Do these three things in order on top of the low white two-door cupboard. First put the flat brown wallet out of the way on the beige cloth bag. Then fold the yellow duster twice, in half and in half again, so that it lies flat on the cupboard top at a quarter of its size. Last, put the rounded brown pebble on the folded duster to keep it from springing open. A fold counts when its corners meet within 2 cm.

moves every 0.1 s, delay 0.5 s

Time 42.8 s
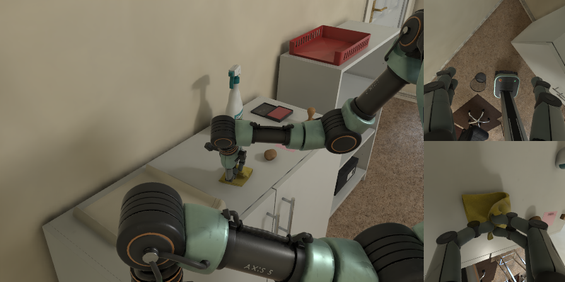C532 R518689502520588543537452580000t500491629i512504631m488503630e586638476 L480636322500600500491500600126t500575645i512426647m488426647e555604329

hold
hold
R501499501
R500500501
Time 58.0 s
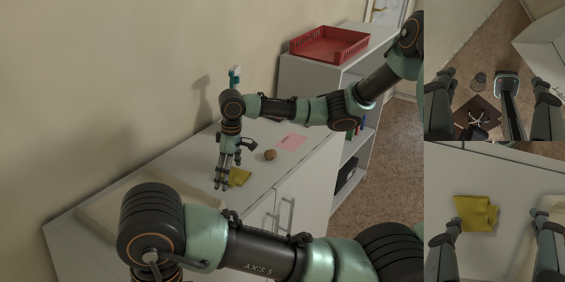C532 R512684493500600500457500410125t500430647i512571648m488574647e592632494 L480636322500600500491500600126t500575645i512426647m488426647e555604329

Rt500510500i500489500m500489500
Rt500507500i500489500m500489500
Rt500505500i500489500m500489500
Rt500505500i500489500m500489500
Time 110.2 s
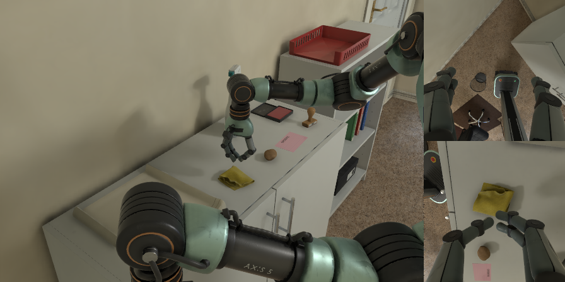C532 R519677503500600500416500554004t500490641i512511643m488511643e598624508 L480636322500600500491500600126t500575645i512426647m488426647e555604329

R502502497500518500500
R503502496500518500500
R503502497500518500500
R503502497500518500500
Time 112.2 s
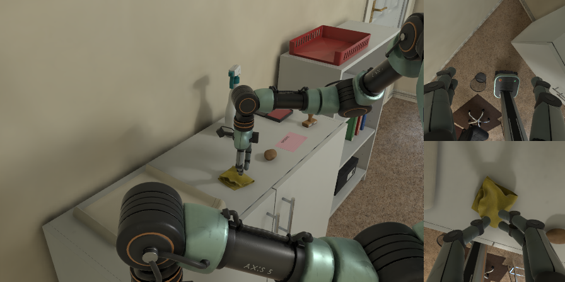C532 R521684498500600499530500595012t500485645i512515646m488514646e601628504 L480636322500600500491500600126t500575645i512426647m488426647e555604329

Rt500486500
Rt500485500
Rt500488500
Rt500493500
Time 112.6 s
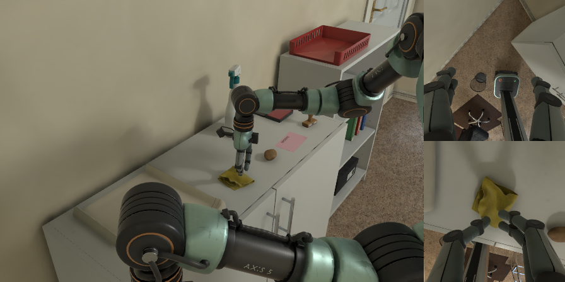C532 R521684498500600500531500595012t500485645i512515646m488514646e601627504 L480636322500600500491500600126t500575645i512426647m488426647e555604329

Rt500497500
hold
hold
R499501498499494500500
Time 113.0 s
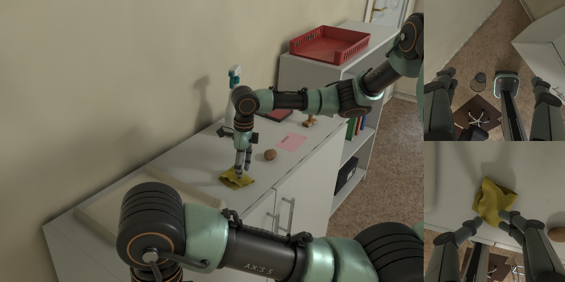C532 R521684498500600500531500595029t500468645i512515646m488514646e601627504 L480636322500600500491500600126t500575645i512426647m488426647e555604329

R496505496499488501500
R496508495499488501500
R498509496499492500500
R500509498500496500500
R501510499
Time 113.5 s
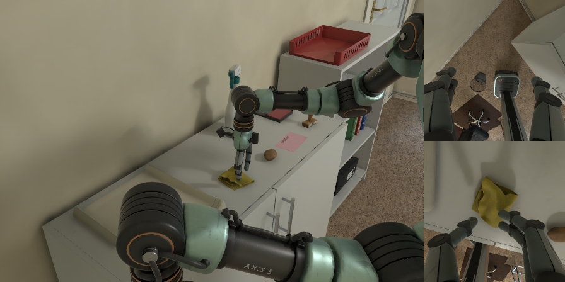C532 R521684498500600500531500595036t500461645i512515646m488514646e601627504 L480636322500600500491500600126t500575645i512426647m488426647e555604329

R502508500
R501506500
hold
R501500499
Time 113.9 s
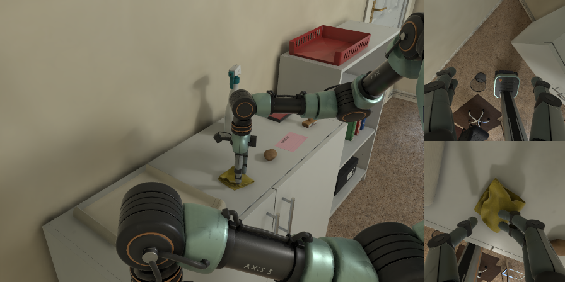C532 R520687497500600498516502599036t500461645i512515646m488514646e600629501 L480636322500600500491500600126t500575645i512426647m488426647e555604329

hold
hold
Rt500511500
hold
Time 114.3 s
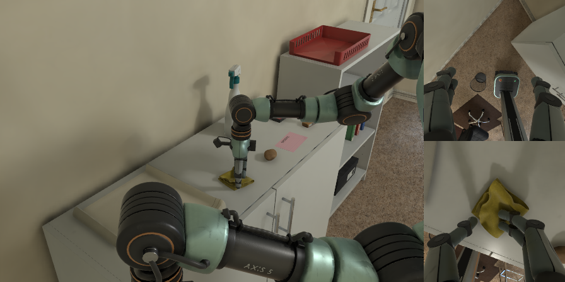C532 R520692497500600498515502599036t500461645i512515646m488514646e600631499 L480636322500600500491500600126t500575645i512426647m488426647e555604329

hold
hold
hold
hold
hold
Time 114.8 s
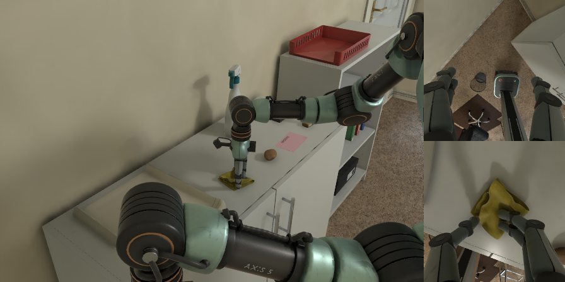C532 R520692497500600498515502599028t500469646i512515646m488514646e600631499 L480636322500600500491500600126t500575645i512426647m488426647e555604329

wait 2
R501500499505500499500
R501500498509500499500
R501500497
hold
R501499500501500500500
hold
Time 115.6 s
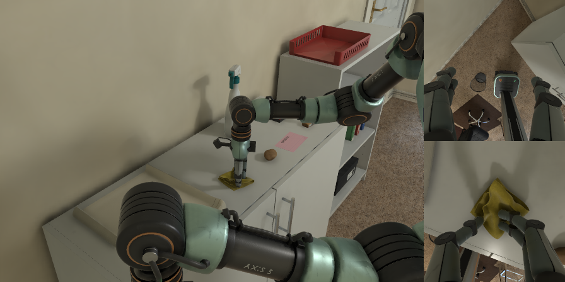C532 R520692497500600499515501599025t500472646i512515646m488514646e599632498 L480636322500600500491500600126t500575645i512426647m488426647e555604329

hold
hold
hold
R502499500494500501500
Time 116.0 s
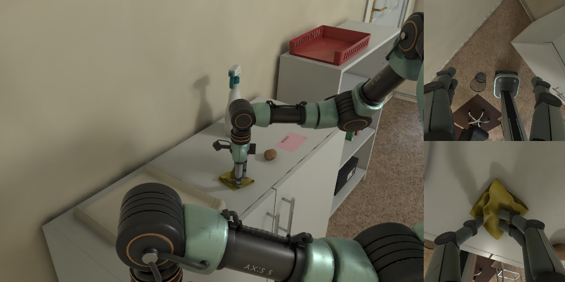C532 R520692497501600506515494599025t500472646i512514646m488514646e599633496 L480636322500600500491500600126t500575645i512426647m488426647e555604329

R502498502488500501500
R502498504485500502500
R502497503484500503500
R502497502484501502500
R501497501486500502500
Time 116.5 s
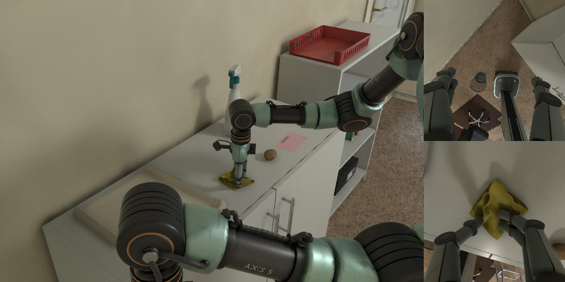C532 R519692497501600507515493599025t500472646i512514646m488514646e599633495 L480636322500600500491500600126t500575645i512426647m488426647e555604329

R501498501492500502500
R501498500497500501500
hold
hold
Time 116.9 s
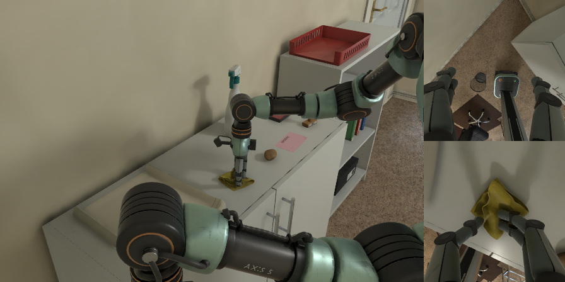C532 R520692497498599487515513598025t500472646i512514646m488514646e601628504 L480636322500600500491500600126t500575645i512426647m488426647e555604329

hold
hold
Rt500487500
hold
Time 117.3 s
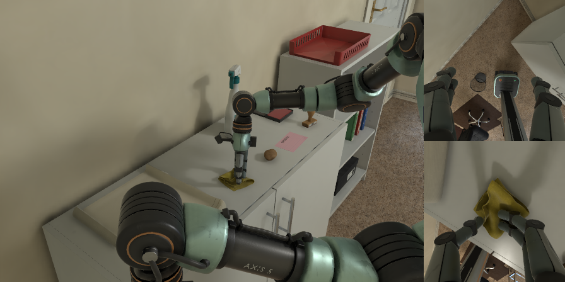C532 R520691498496596474515526595025t500472646i512514646m488514646e601625507 L480636322500600500491500600126t500575645i512426647m488426647e555604329

hold
hold
hold
hold
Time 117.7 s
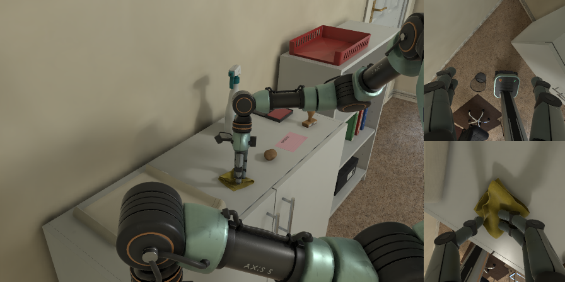C532 R520691498496596474515526595025t500472646i512514646m488514646e601625507 L480636322500600500491500600126t500575645i512426647m488426647e555604329

hold
hold
hold
Rt500513500
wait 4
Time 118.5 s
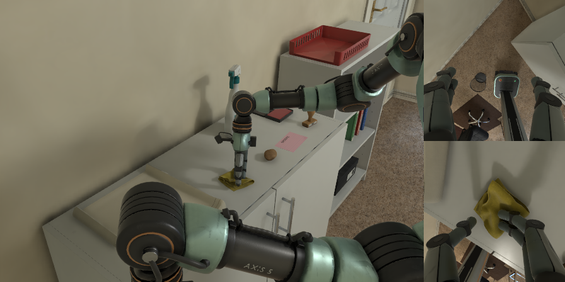C532 R520691498496596474515526595037t500460646i512514646m488514646e601625507 L480636322500600500491500600126t500575645i512426647m488426647e555604329

hold
hold
hold
hold
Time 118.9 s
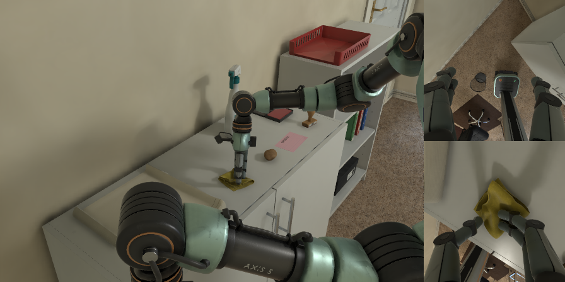C532 R520691498496596474515526595025t500472646i512514646m488514646e601625507 L480636322500600500491500600126t500575645i512426647m488426647e555604329

R501500498505500499500
R501500497510500498500
R501499497512500498500
R501499498511500499500
R501499498507500500500
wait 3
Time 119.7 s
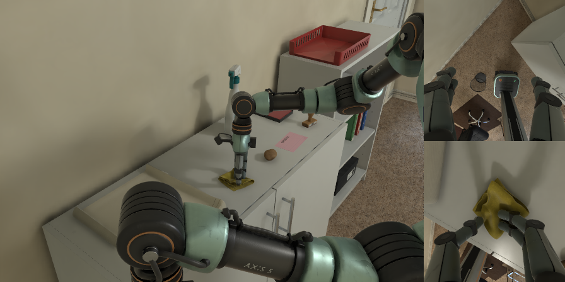C532 R520691497497598481515519597025t500472646i512514646m488514646e601626505 L480636322500600500491500600126t500575645i512426647m488426647e555604329

hold
hold
Rt500504500
hold
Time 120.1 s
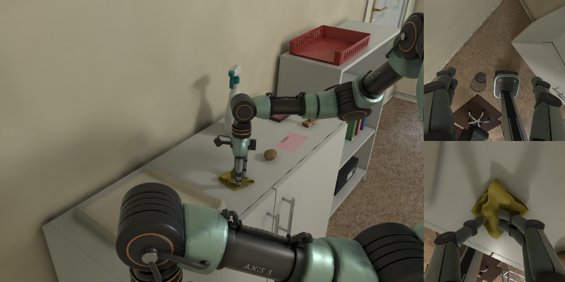C532 R520691497498600491515509598025t500472646i512514646m488514646e601629502 L480636322500600500491500600126t500575645i512426647m488426647e555604329

hold
hold
hold
hold
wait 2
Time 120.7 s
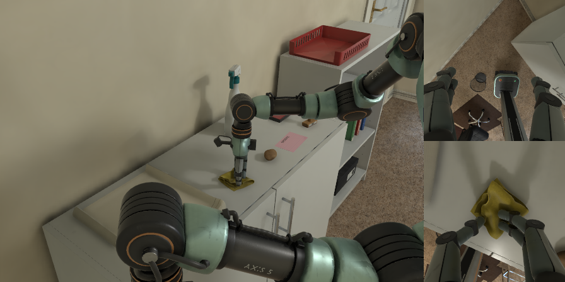C532 R520691497498600491515509598022t500475646i512514646m488514646e601629502 L480636322500600500491500600126t500575645i512426647m488426647e555604329

hold
R501500498505500499500
R501501498510500498500
R501501497513500498500
R501500497512500498500
R501500497508500499500
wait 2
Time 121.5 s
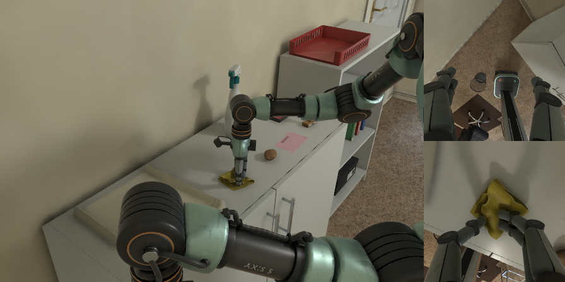C532 R520692497499600496515504599021t500476646i512514646m488514646e600630501 L480636322500600500491500600126t500575645i512426647m488426647e555604329

hold
Rt500492500
Rt500485500
Rt500485500
